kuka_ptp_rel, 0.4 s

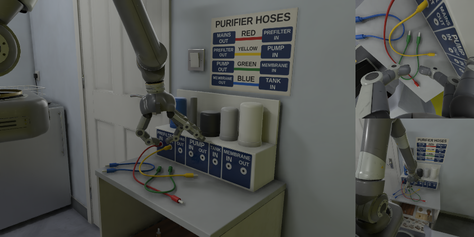R joints -6 27 -7 129 11 18 12, 512 6 126, 15 2 -99, 84 -52 12, 18, tips 0 -22 158, 30 125 157, 0 19 160, -30 125 157. Torso joints 830. Camera 40 -728 394, 57 79 -21, 81 -59 0

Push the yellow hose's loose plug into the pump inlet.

PTP_REL {A1 -0.65, A2 2.10, A3 -1.25, A4 1.61, A5 17.58, A6 -9.77, A7 17.97}
GRIP(17.7)
